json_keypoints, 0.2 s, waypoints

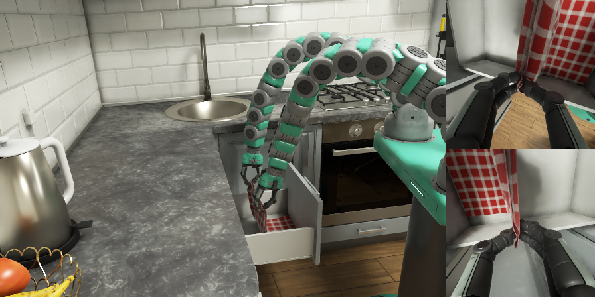R 648 -317 616, 13 5 -99, 98 16 13, 0, tips 0 -10 146, 12 3 148, -12 4 147. L 596 -105 616, 31 9 -95, -89 -32 -32, 0, tips 0 5 146, 12 -9 147, -12 -7 148. Camera 598 1085 1324, 11 -93 -36, -99 -9 -6
{"right": {"points": [632.8, -322.4, 735.1, 638.3, -318.3, 614.9, 657.8, -315.0, 617.6], "thumb": [0.0, -9.6, 146.4], "index": [11.5, 3.0, 147.8], "middle": [-11.5, 4.2, 147.4]}, "left": {"points": [558.7, -115.3, 729.5, 587.5, -108.2, 612.8, 605.3, -101.8, 619.3], "thumb": [0.0, 5.0, 146.4], "index": [11.5, -8.6, 147.5], "middle": [-11.5, -7.4, 147.9]}}

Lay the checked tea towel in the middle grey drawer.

{"right": {"points": [662.2, -316.1, 696.6, 677.0, -309.4, 577.3, 696.3, -306.3, 581.5], "thumb": [0.0, 4.8, 139.7], "index": [11.5, -9.0, 142.0], "middle": [-11.5, -6.8, 142.6]}, "left": {"points": [591.1, -107.4, 689.8, 628.0, -99.3, 575.5, 645.4, -93.3, 583.2], "thumb": [0.0, -8.5, 139.8], "index": [11.5, 3.1, 142.6], "middle": [-11.5, 4.5, 142.8]}}
